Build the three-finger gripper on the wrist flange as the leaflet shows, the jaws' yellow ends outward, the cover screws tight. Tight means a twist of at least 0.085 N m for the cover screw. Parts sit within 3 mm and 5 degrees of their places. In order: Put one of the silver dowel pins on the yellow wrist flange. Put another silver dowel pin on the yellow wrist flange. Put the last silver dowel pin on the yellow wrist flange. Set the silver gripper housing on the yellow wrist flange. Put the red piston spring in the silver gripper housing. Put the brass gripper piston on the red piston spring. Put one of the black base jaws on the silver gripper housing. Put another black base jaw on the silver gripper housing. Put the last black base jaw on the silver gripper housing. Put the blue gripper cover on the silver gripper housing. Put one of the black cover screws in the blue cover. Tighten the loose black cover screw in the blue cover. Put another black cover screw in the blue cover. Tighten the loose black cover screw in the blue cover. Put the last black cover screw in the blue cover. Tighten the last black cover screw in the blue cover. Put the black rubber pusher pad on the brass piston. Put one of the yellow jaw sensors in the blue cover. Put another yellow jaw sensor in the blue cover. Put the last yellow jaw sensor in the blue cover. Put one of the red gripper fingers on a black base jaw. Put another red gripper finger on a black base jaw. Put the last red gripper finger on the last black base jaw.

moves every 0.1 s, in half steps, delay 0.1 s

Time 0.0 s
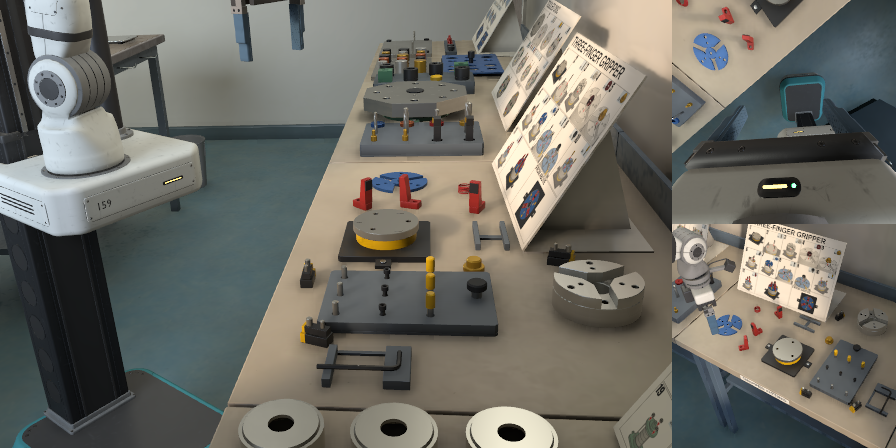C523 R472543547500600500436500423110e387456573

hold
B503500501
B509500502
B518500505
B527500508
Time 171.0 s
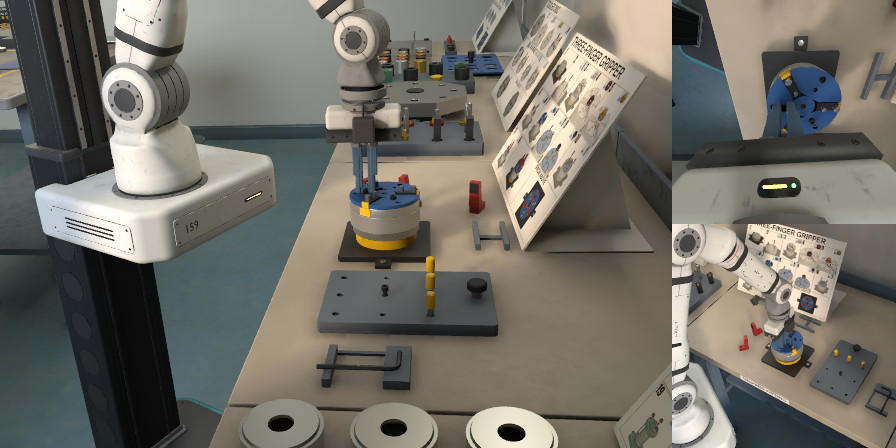C523 R507591511500600499599500485008e450461532

R500500500500614500500
R500500500498614500500
R500500500498614500500
R500500500498614498500
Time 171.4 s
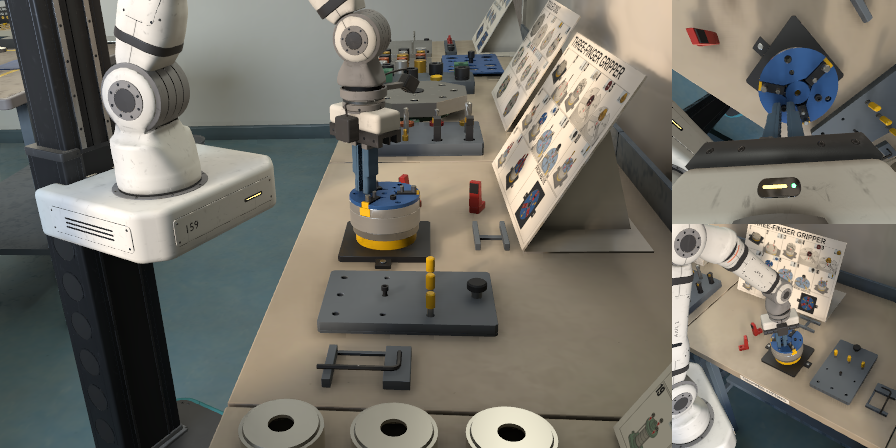C523 R507591511499600499556500417008e451461532

R500500500500614498500
R500500500500614500500
R500500500500614500500
R500500500498614500500
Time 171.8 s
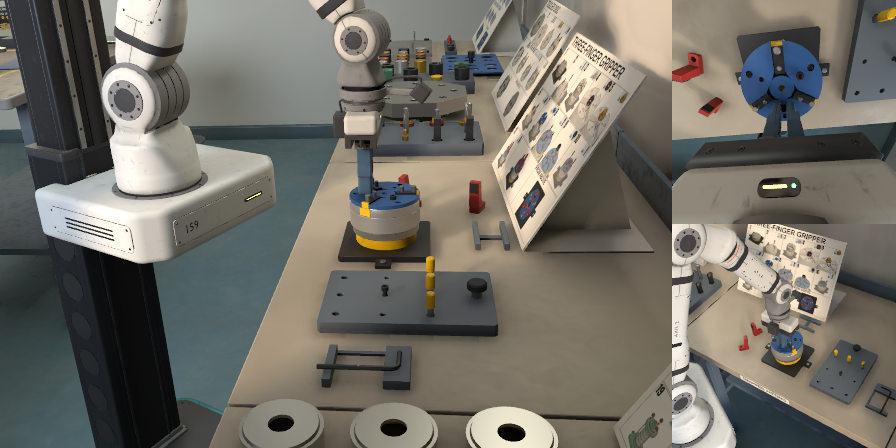C523 R507591511499600500477499403008e451461532

R500500500498616500500
R500500500498616500500
R500500500498614498500
R500500500498614498500
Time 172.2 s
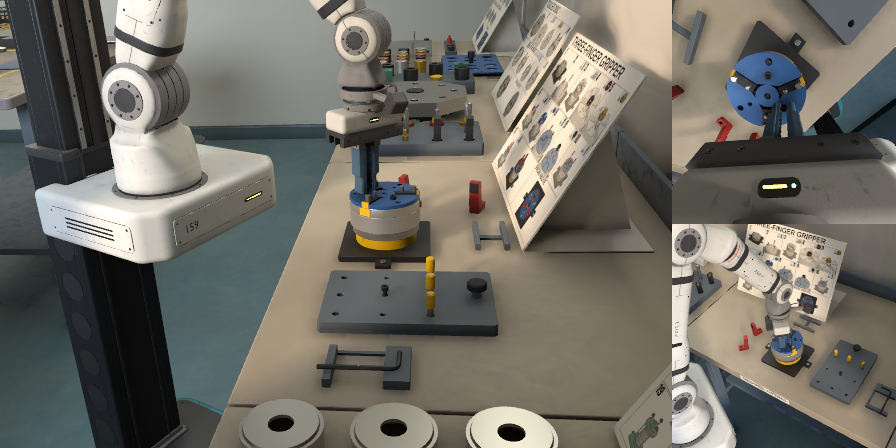C523 R507592511499600500412499452008e451461532

R500500500498614500500
R500500500500614500500
R500500500500614498500
R500500500498614498500
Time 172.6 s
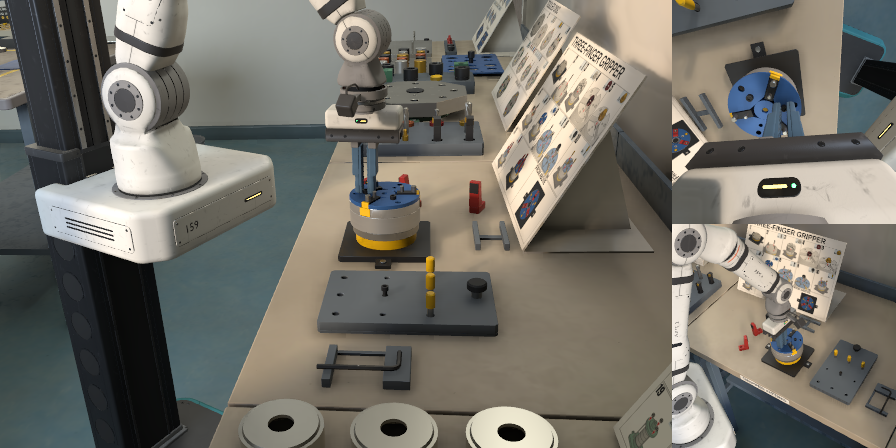C523 R507592511499600499403499522008e451461532

R500500500498614500500
R500500500498614500500
R500500500498612500500
R500500500498594500500
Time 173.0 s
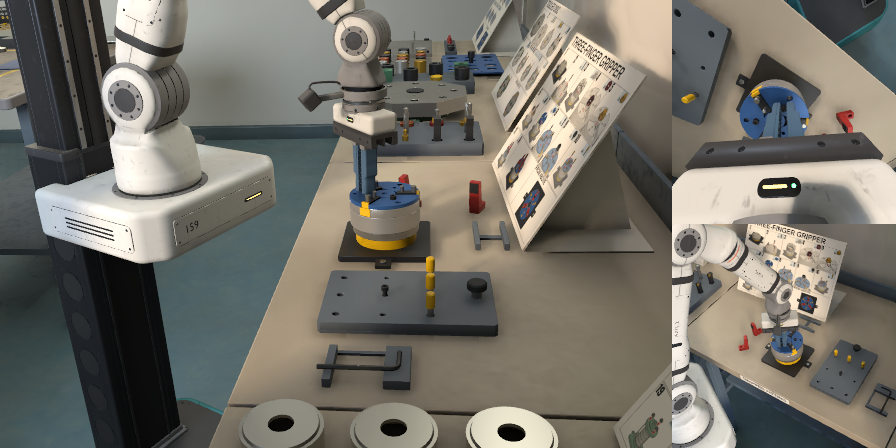C523 R507592511499600500460500592008e451461532

R500498500500570500510
R500498500500538498506
R500498500500514498500
hold
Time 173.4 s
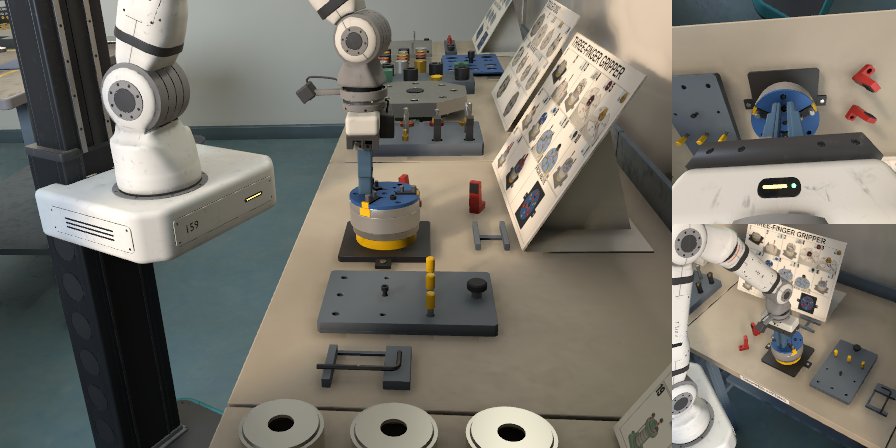C523 R507592511499600500509500600008e451461532

hold
hold
R500500500500484500500
R500500500500464502500
R500500500500434502500
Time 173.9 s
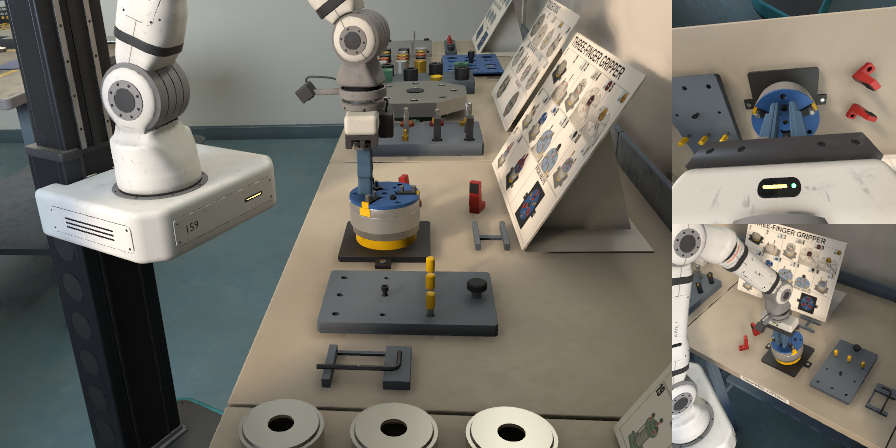C523 R507591511500600500508500600014e450461532

R500500500500408500500
R498500500502396500500
R498500500502392500500
R500500500502392500500
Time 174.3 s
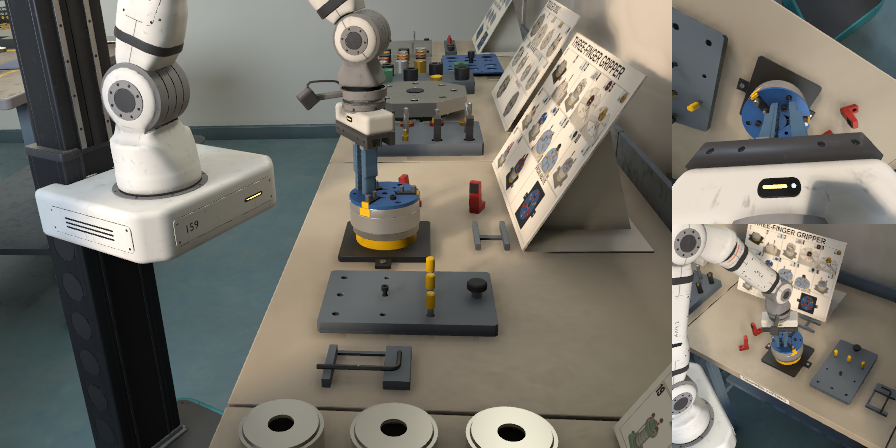C523 R507591511499600500451500587014e451461532

R500500500500392500500
R500500500500392500500
R500500500502392500500
R500500500502394502500
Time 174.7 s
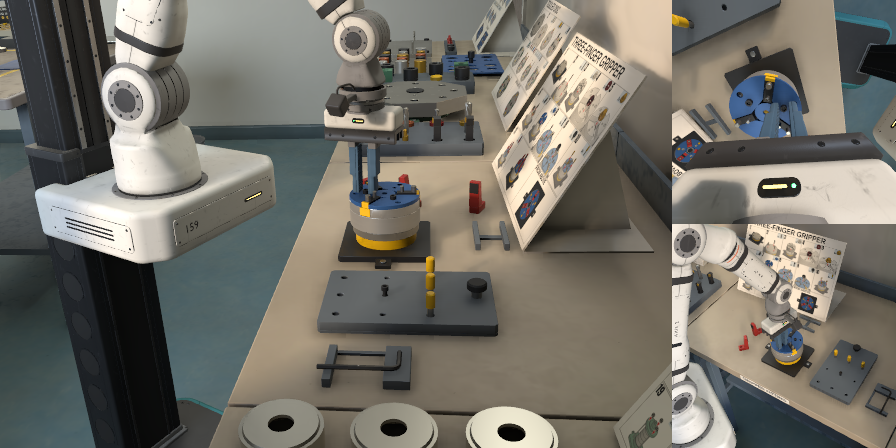C523 R507592511499600499404500527014e451461532

R500498500500394502500
R500498502500392500500
R500500500502392500500
R500500500502392500500
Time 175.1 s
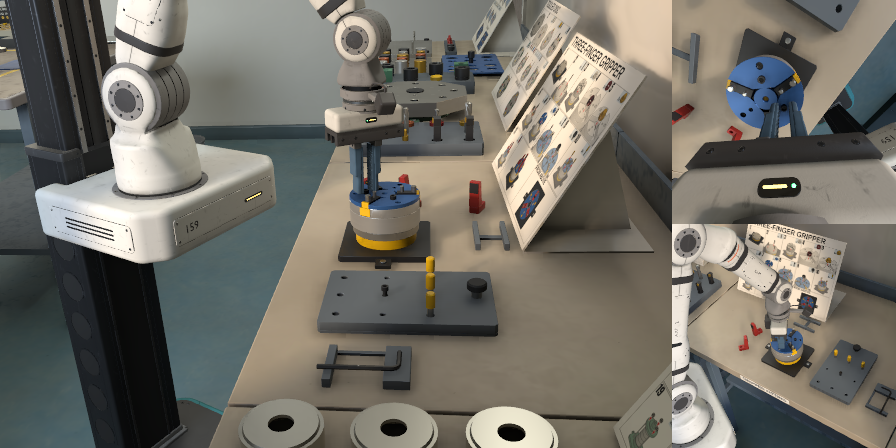C523 R507591511499600499413499451014e450461532

R500500500502392500500
R500500500500392500500
R500500500500392502500
R500500500500392502500
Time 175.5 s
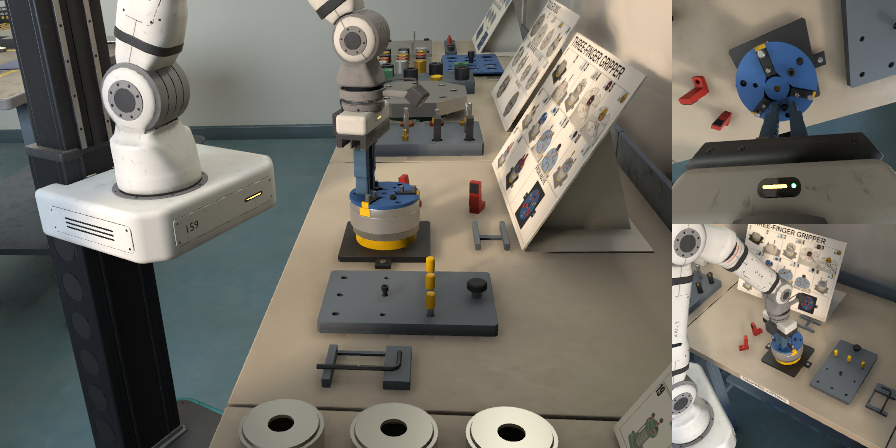C523 R507591511500600500463500407014e450461532

R500500500502392500500
R498500500502392500500
R500500500500392500500
R500498500500392500500
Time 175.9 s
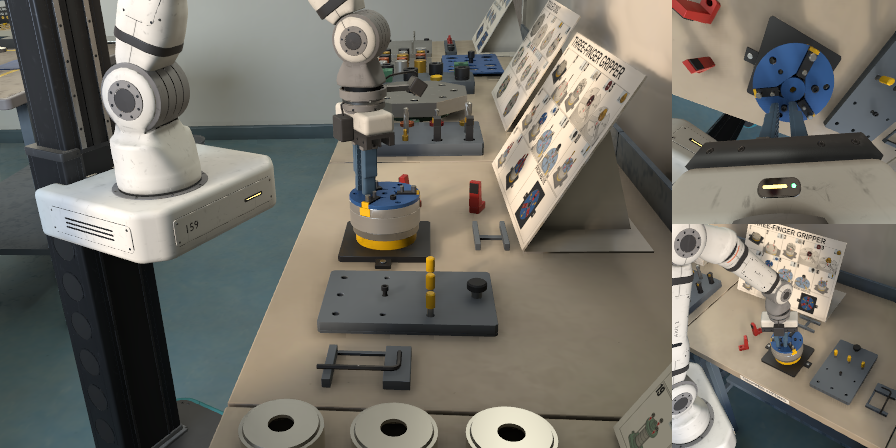C523 R507592511499600500548500412014e451461532

R500498500502394500500
R500500500502394502500
R500500500500392500500
R500500500500392500500
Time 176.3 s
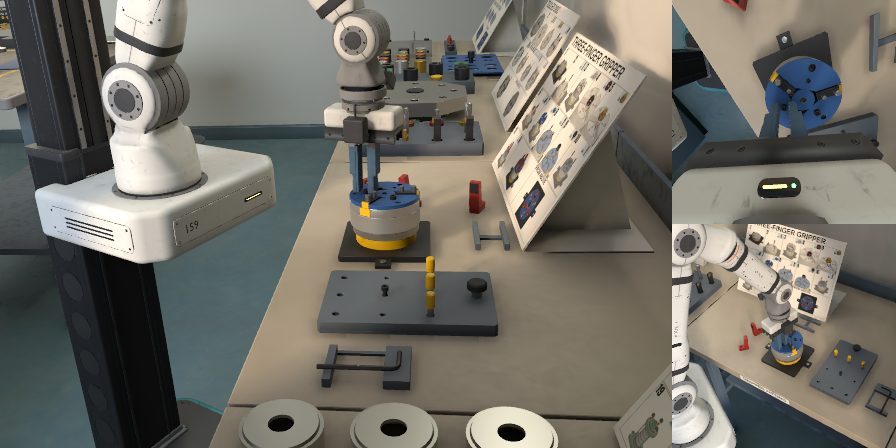C523 R507591511499600500596501471014e451461532

R498500500500392500500
R500500500502392500500
R500500500502396500500
R500498500500412500500
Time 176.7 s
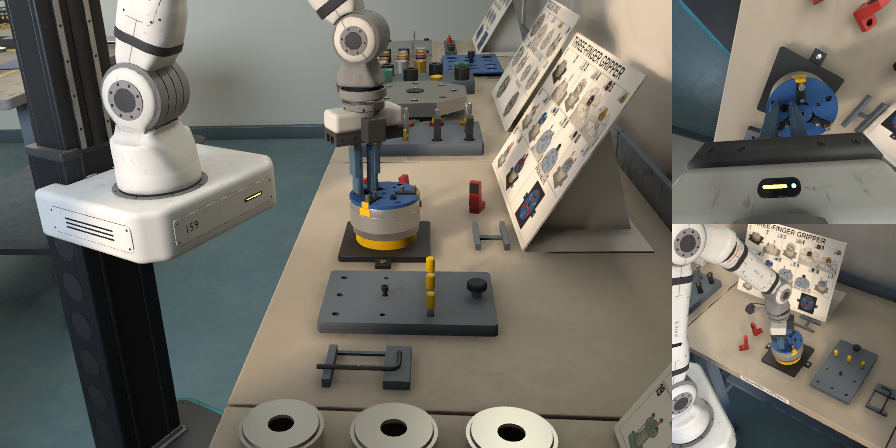C523 R507592511499600499588501548014e451461532

R500500500500434500500
R500500500500462500500
hold
hold
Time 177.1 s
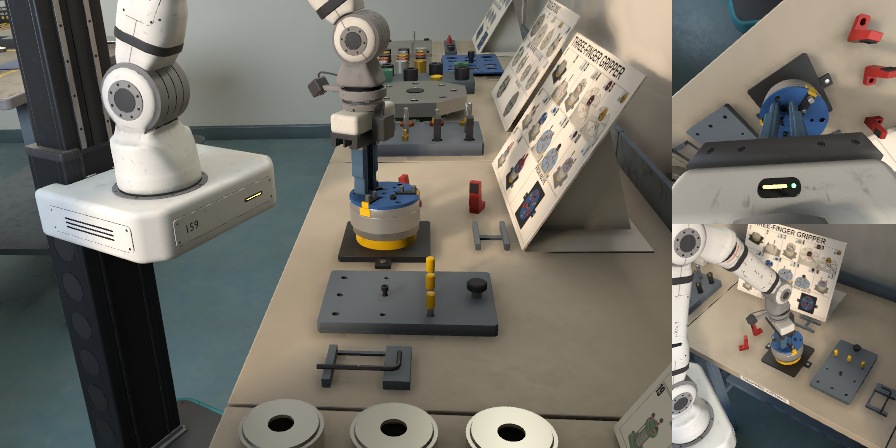C523 R507592511499600499555501584014e451461532

R500500500500500500486
hold
hold
hold
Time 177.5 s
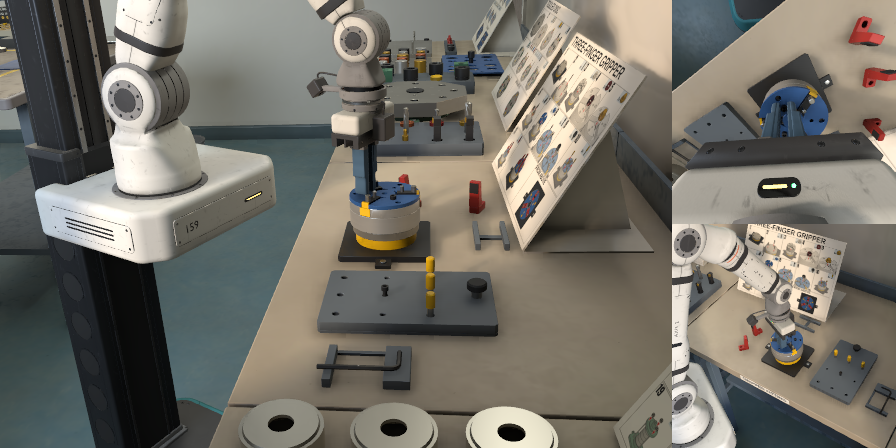C523 R507592511500600499554501584009e451461532

hold
hold
R500498500500524500500
R500498500500550500500
R500498500500576500500
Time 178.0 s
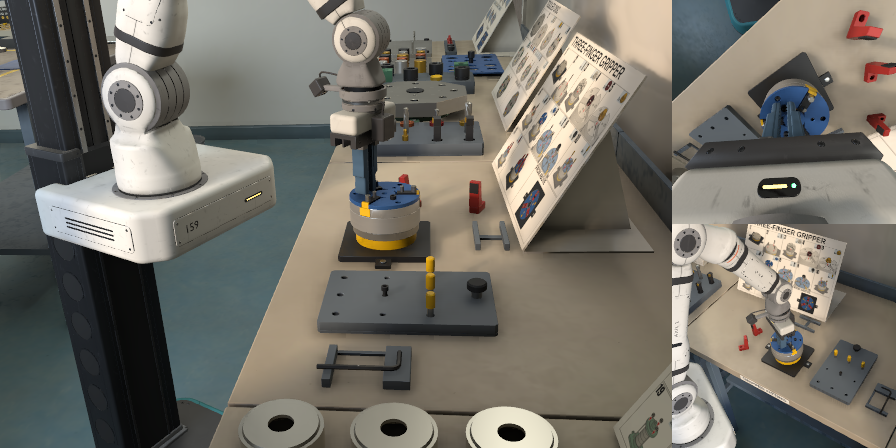C523 R507592511499600499563501578009e451461532

R500498500500592500500
R500498500498600500500
R500498500498602500500
R500498500498604500500
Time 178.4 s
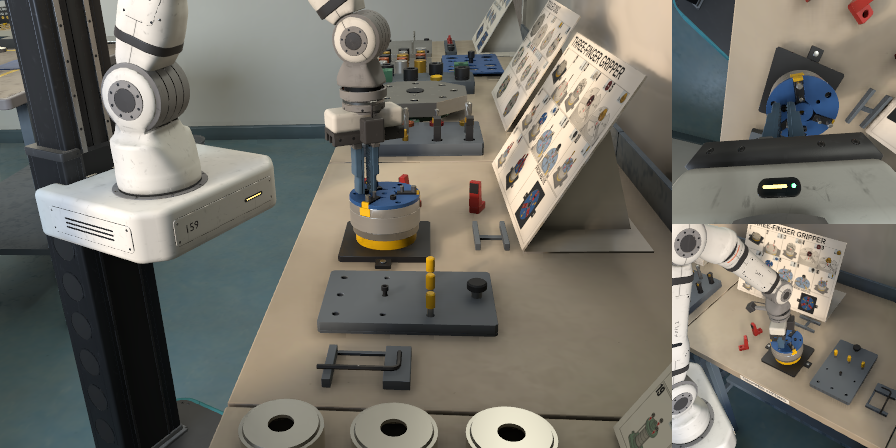C523 R507592511499600499597501522009e451461532

R500498500500604500500
R500498500498604500500
R500498500498604500500
R500498500498602500500
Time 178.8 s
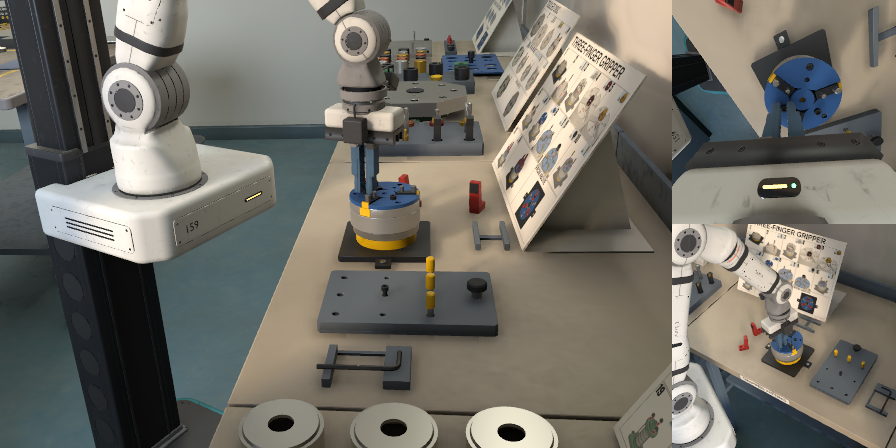C523 R507592511499600499586500449009e451461532

R500498500500602498500
R500498500500604498500
R500498500500604500500
R500498500498604500500
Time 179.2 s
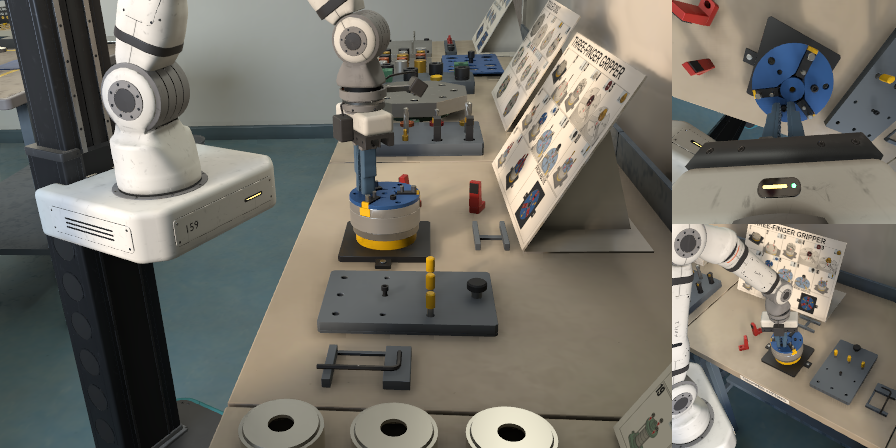C523 R507592511500600500529500404009e451461532

R500498500498600500500
R500498500500582500500
R500498500500564500500
R500498500498554500500
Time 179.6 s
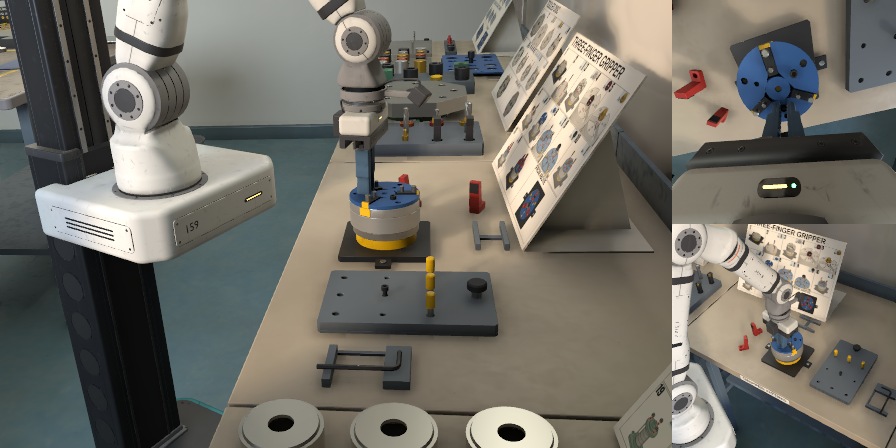C523 R507592510499600500470499405009e451462532

R500498500498552500500
R498498500500552498500
R498498502500554498500
R498498502500552500500
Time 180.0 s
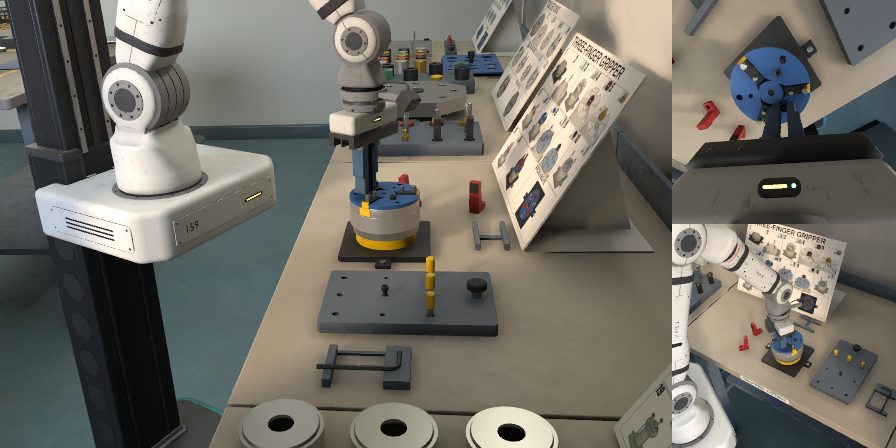C523 R507592510500600500432500427008e451461532

R500498500500552502500
R500500500500552500500
R500500500498552500500
R500500500498552500500
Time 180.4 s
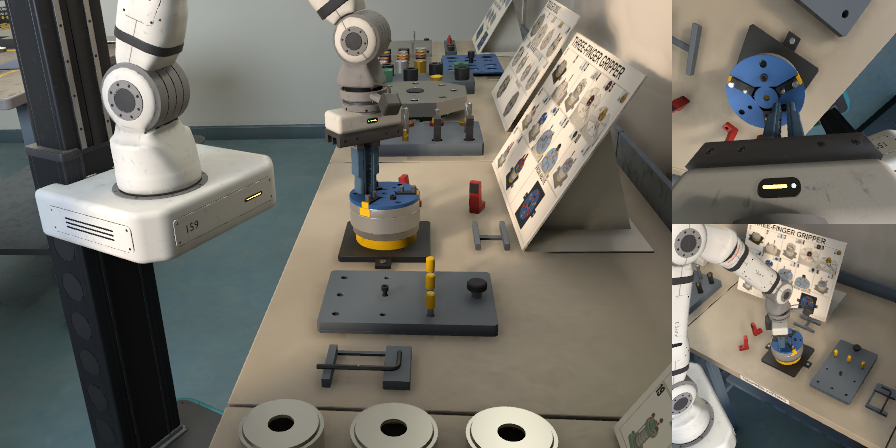C523 R507592511499600500410499457008e451461532

R500500500500554500500
R500500500500554498500
R500500500500554500500
R500500500500552500500
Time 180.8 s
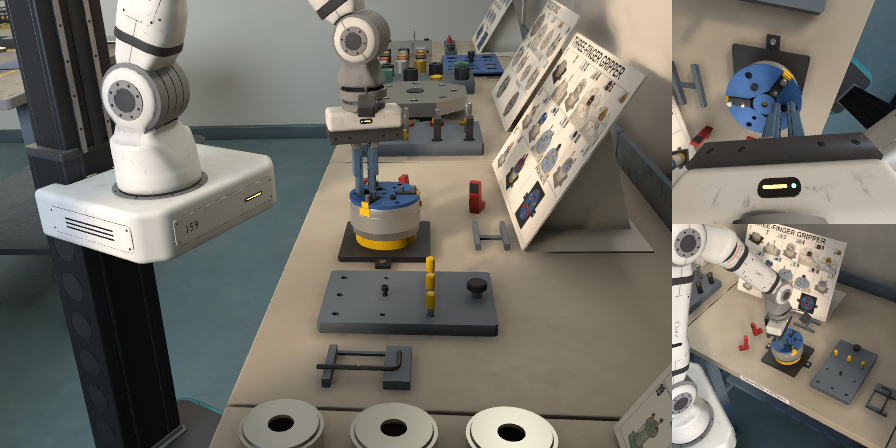C523 R507592511500600500400500494009e451461532

R500500500500552500500
R500500500498552500500
R500500500498554500500
R500500500500552500500
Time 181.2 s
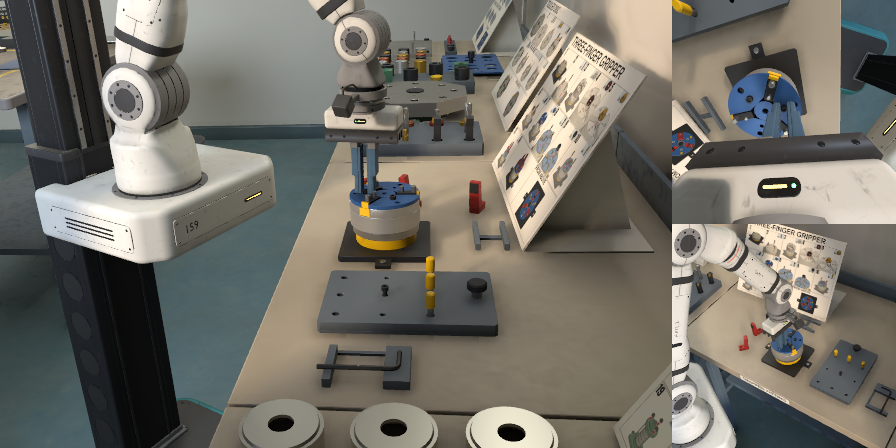C523 R507592511499600499405499532009e451461532

R500500500500552500500
R500500500500552500500
R500500500500548500500
R500500500500532500500
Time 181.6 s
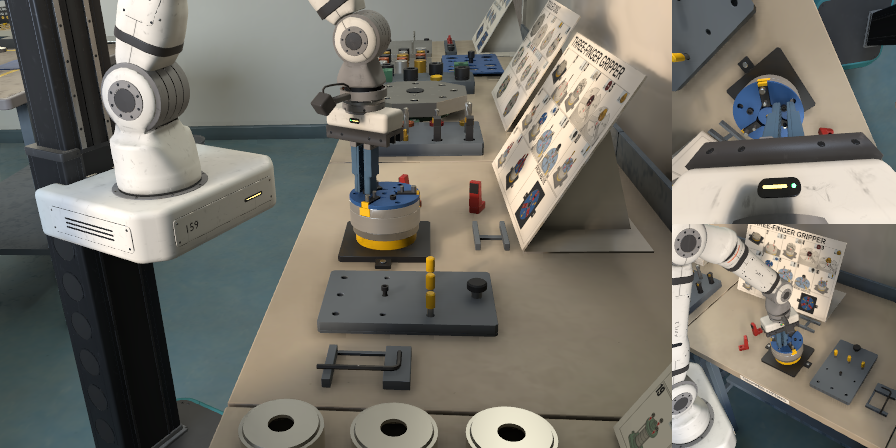C523 R507592511499600500424500565008e451461532

hold
hold
hold
R500500500500500500510
R500500500500500500506
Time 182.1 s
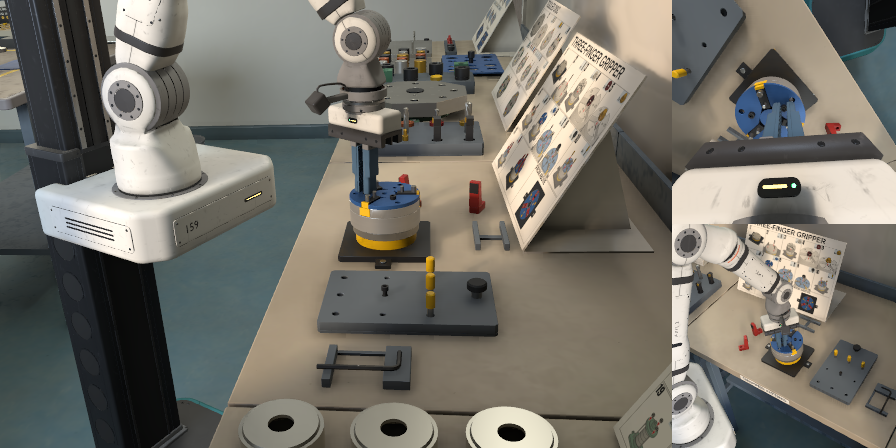C523 R507592511499600500430500572008e451461532

hold
hold
hold
hold
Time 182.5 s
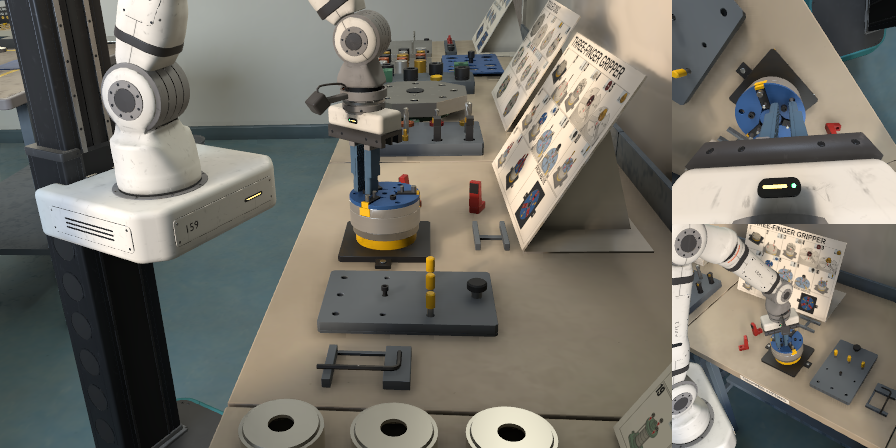C523 R507592511499600500430500572014e451461532

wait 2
R500492500
R500482500
R498472500
R498466498500498500508
R502462488500484500500
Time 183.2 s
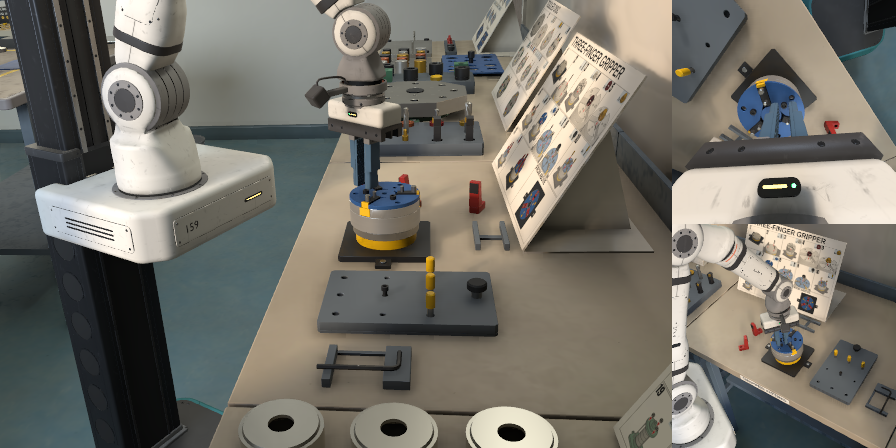C523 R507589511499600500430500572014e448460533

R501464474500468500500
R503474460500460500500
R502486450500458500500
R504496444500456500500
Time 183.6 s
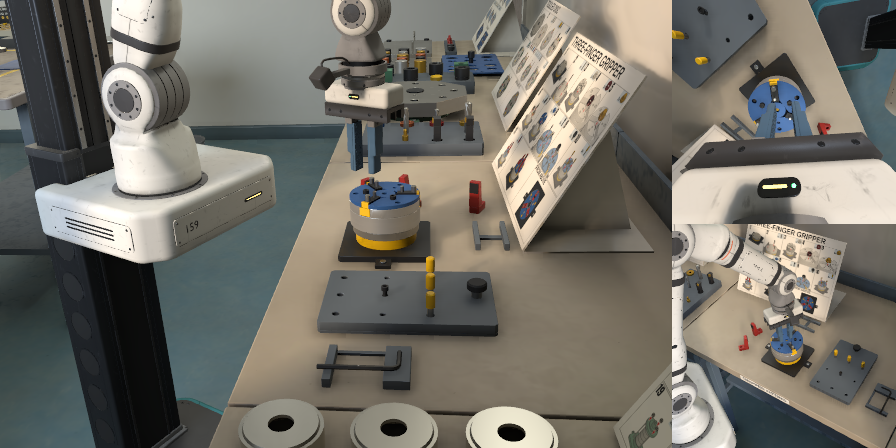C523 R507582507500600500420500560022e444459533

R506500438500452500500
R506502432500448500500
R506506426500442500500
R506510422500440500500
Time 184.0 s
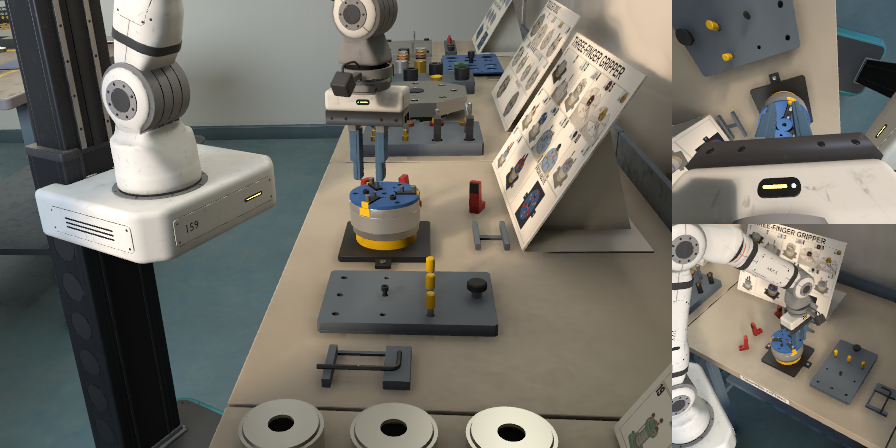C523 R508581493500600500403500526022e447461527

R506514422500440500500
R506520424498440500500
R506526426498440500500
R506534430500438500500
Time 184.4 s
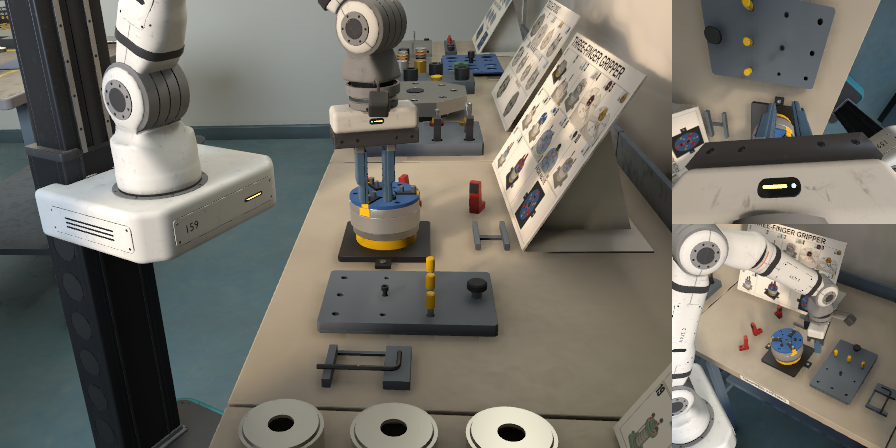C523 R509584476500600500402500482022e452465518

R504544436500440500500
R502554448500442500500
R503558462500444498500
R503552476500452498500
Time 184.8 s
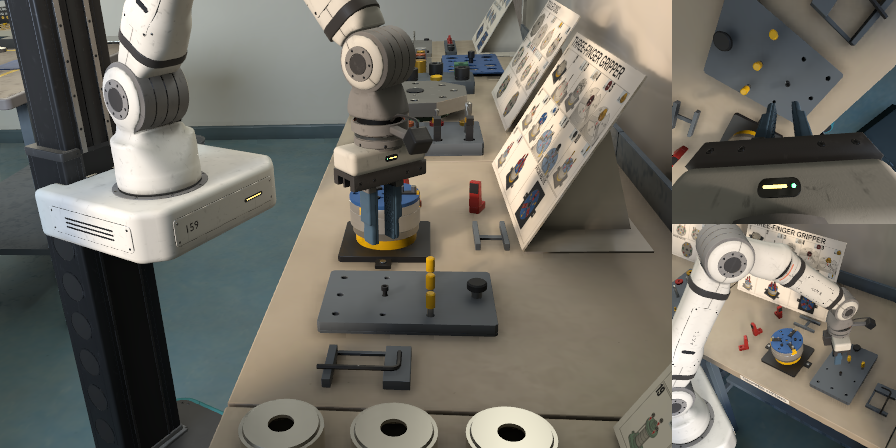C523 R510593463499600500418500442022e458471508

R500544488498464500500
R500532496498476500500
R500522500500486500500
R500510500500492500500
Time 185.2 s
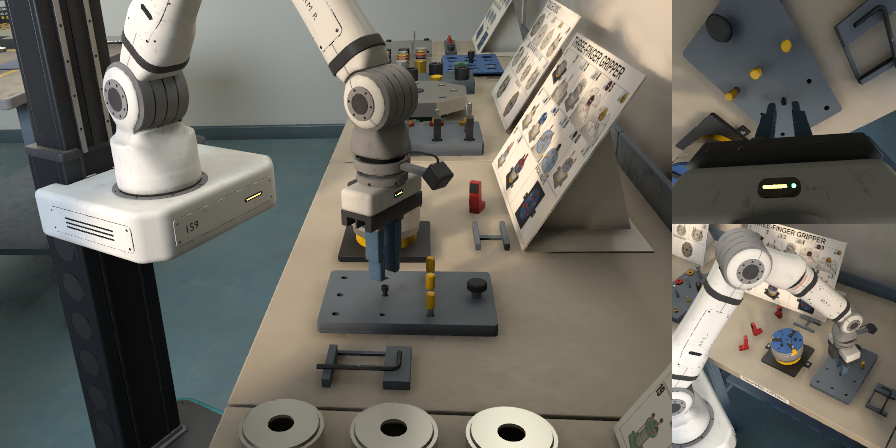C523 R510603460500600500437500422022e463476503

hold
hold
hold
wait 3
R500510500
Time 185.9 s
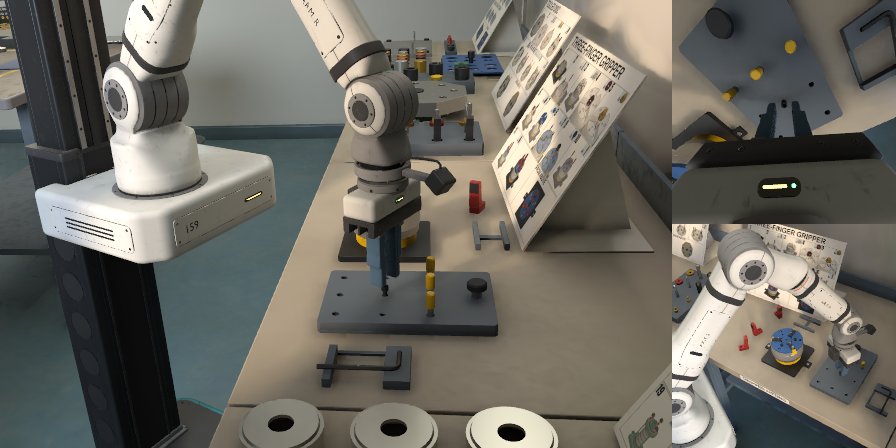C523 R510604460500600500440500420022e463477502

R500518500
R500518500
R500510500
R498504500
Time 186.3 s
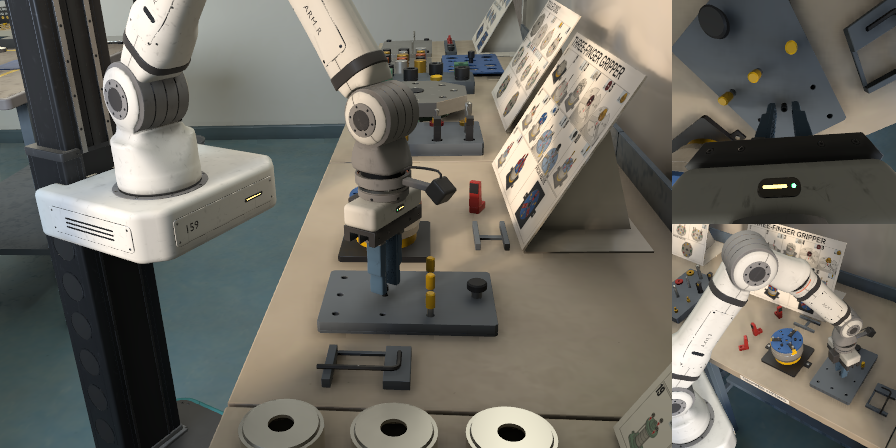C523 R511607459500600500440500420022e465478501

hold
hold
R500500500500500498478
hold
hold
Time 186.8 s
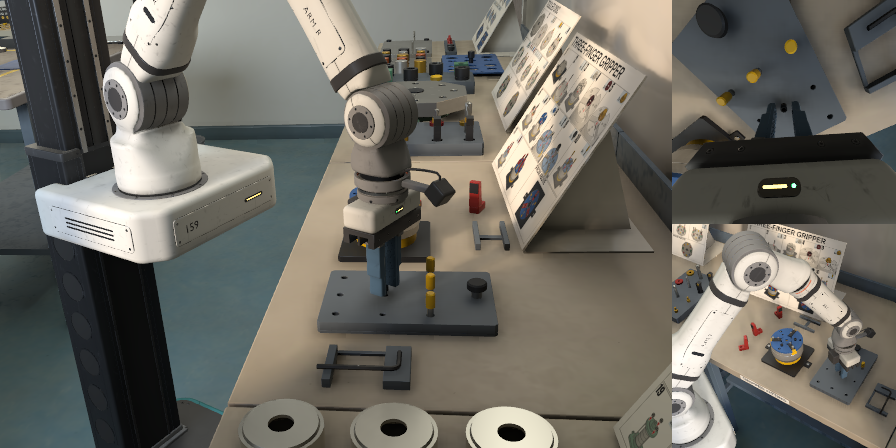C523 R510608459500600500440500420020e465478501

hold
hold
hold
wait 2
R500480500
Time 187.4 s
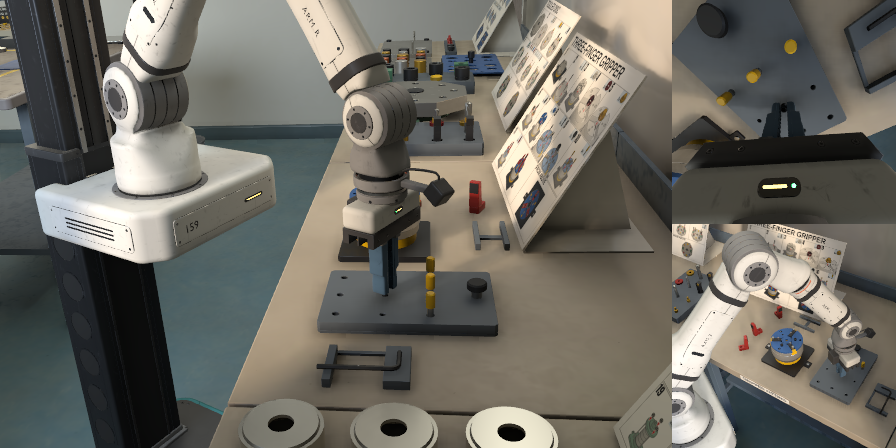C523 R510608459501600500440500420009e465478501

R500460500500498500500
R500446504500480500500
R500446510500460500500
R503444520500444500500
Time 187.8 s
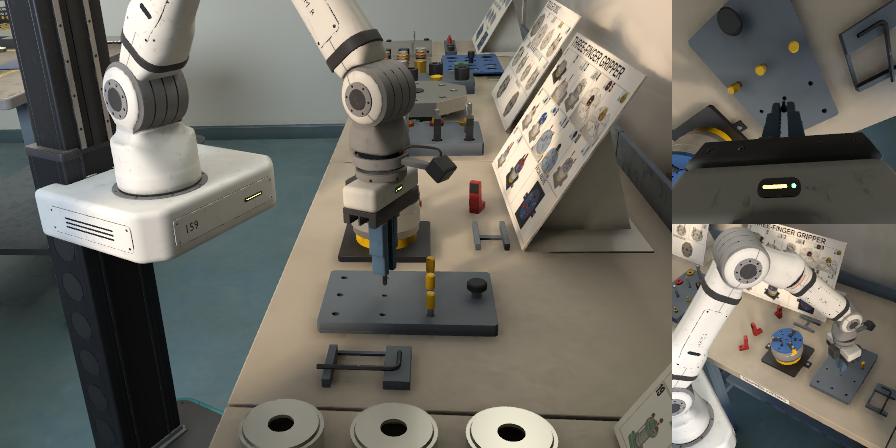C523 R511599460501600500448500415009e462475503

R503444530500438500500
R505450542500436500500
R508458550500438502500
R508466556500438502500
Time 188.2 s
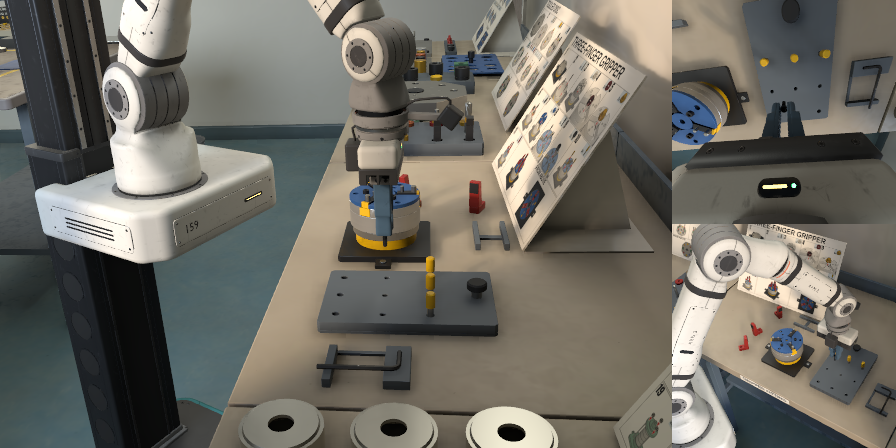C523 R511589467501600500490500400009e457469511

R508472560500436500500
R508476564502436498500
R508482566502438500500
R510486564500438500500
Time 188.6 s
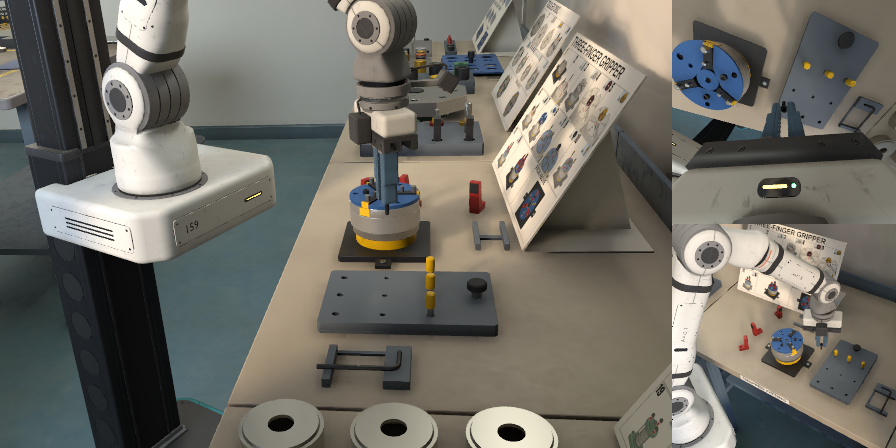C523 R513583480501600500536500407009e453465519

R510490566500436500500
R510490566500436500500
R508494566500438500500
R508496560500444500500
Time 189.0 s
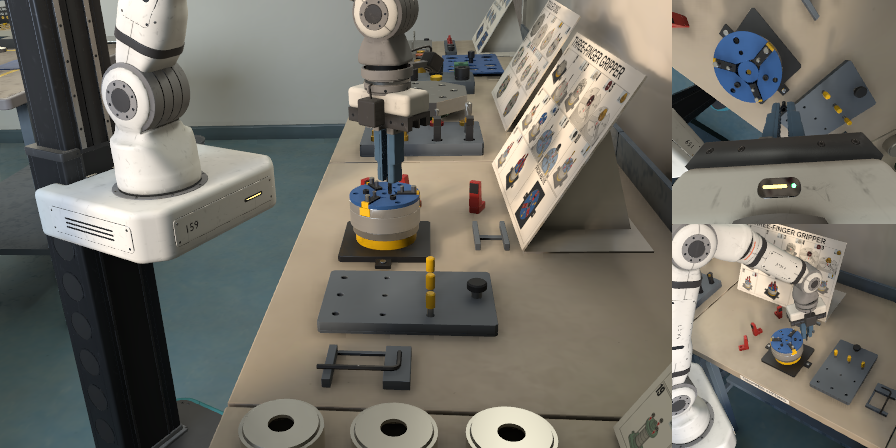C523 R515581493501600500574499432009e451463526

R508498556502448500500
R508498548502454500500
R505500544500458500500
R505504546500456500500
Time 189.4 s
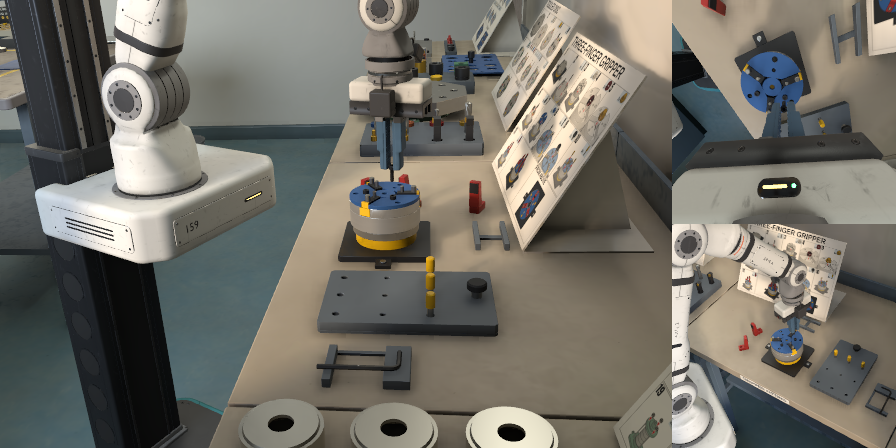C523 R517580505500600500593500463009e450461531

R508508550500452500500
R507516544500454500500
R505522532500460500500
R503520518502472500500
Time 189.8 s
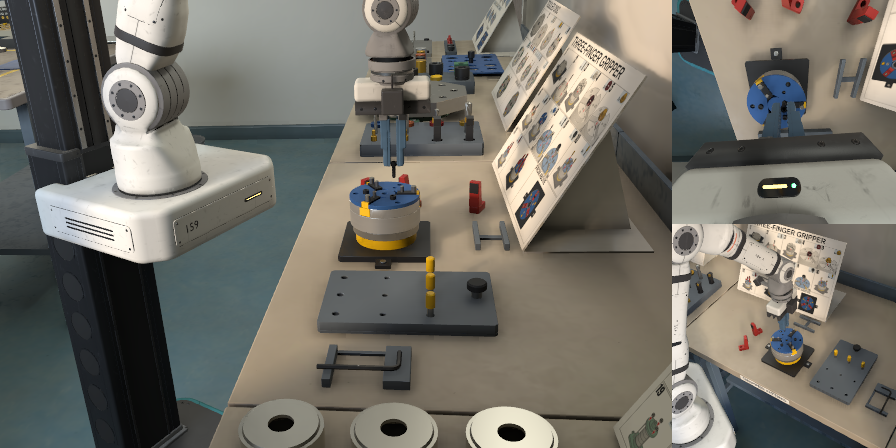C523 R518583514500600500600500496009e451461534

R500516508502484500500
hold
R500504500
R500500498
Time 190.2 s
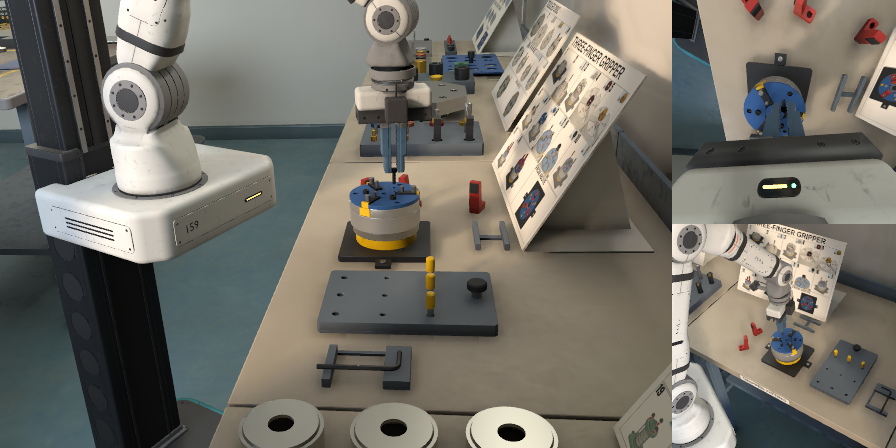C523 R518586516500600500600500506009e453462534

hold
hold
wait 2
R500504500498500498500
R500508500
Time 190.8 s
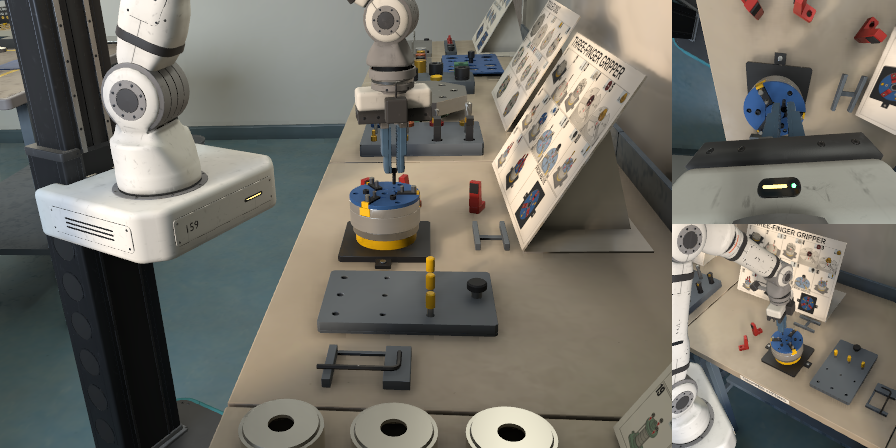C523 R518586516500600500600500506009e453462534

R500510500
R500512500
R500518500
R500520500
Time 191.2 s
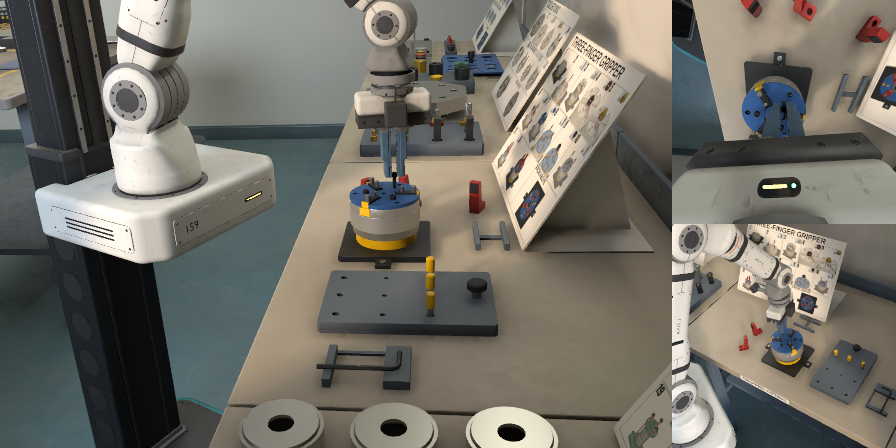C523 R518588516501600500600499506009e454463534

R500516500
R498512500
hold
hold
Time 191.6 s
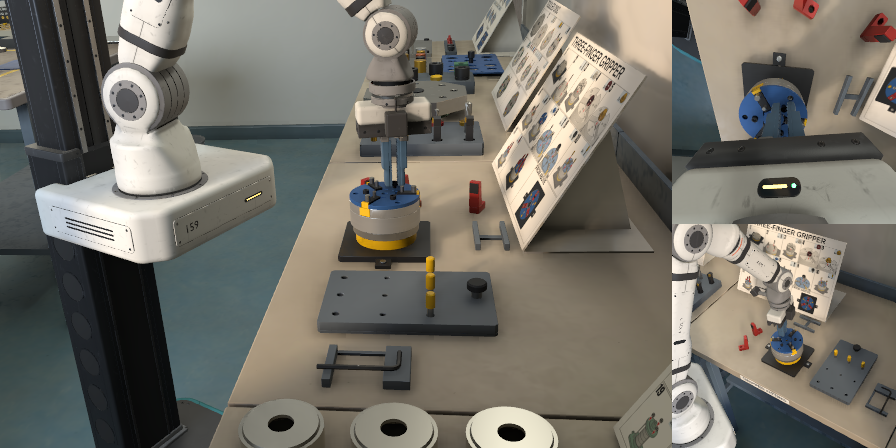C523 R518591516501600500600499506009e457464533

R500502500500524500500
R500502500500552500500
R500502500500580500500
R500502500502598500500
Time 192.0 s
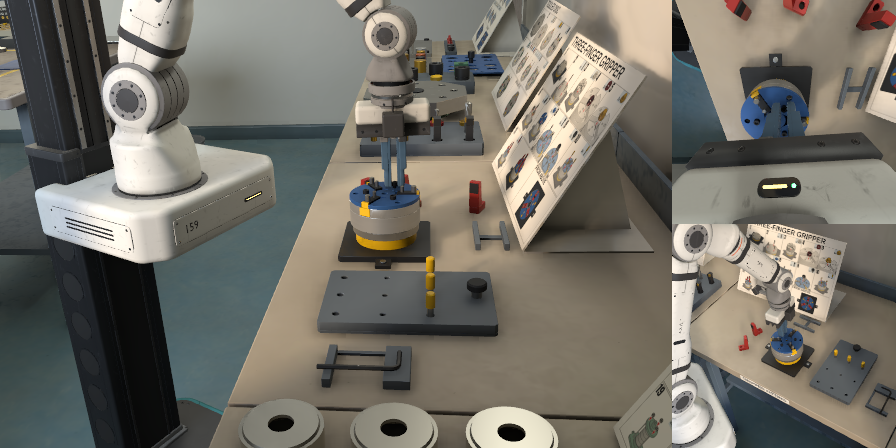C523 R518591516501600499599499489009e457464533

R500502500502608500500
R500502500502612500500
R500502500500612500500
R500502500500612500500
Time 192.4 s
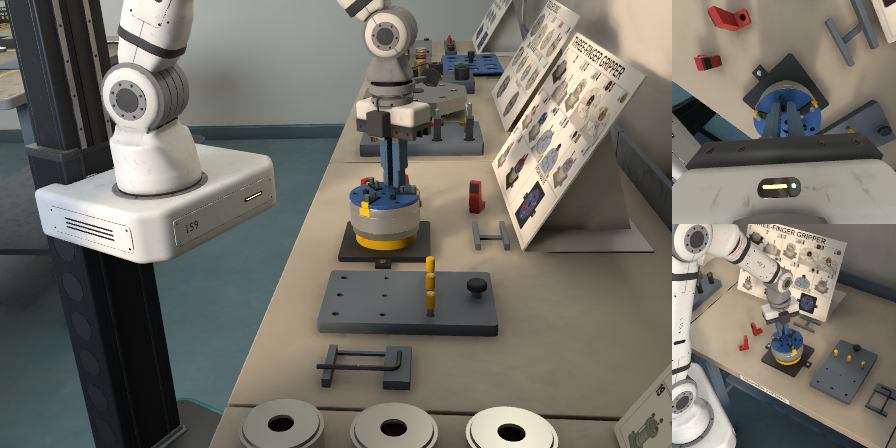C523 R519591516501600500566499425009e457464533

R500502500502610500500
R500502500502610498500
R498502500502612498500
R498502500502612500500
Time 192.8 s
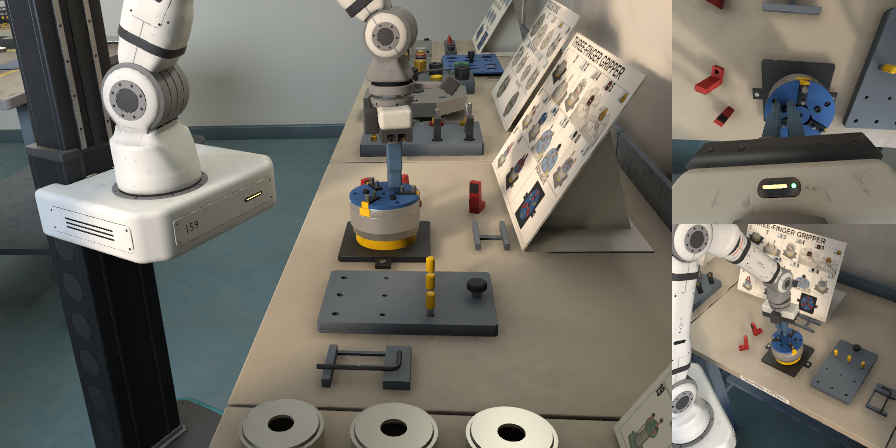C523 R519591515501600499492500400009e457464533

R498502500502612500500
R498502500502610500500
R498502500502610500500
R498502500502610500500
